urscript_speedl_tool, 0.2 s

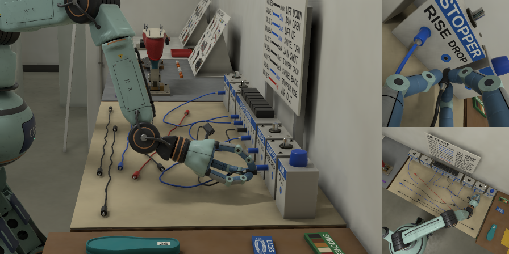R 143 504 1387, 96 28 -7, 7 -45 -89, 8, tips 0 -13 145, 11 6 146, -9 7 144. Base. Camera 1344, 1 28 96, 100 -2 0

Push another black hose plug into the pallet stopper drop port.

speedl(in_tool([-0.020, -0.019, 0.055, 0.25, 0.04, -0.29]), a=5)
rq_move(255)
set_thumb([0.000, 0.004, -0.003])
set_index([-0.005, -0.002, -0.005])
set_middle([0.003, 0.000, -0.003])
set_base([0.000, 0.000, 0.00])
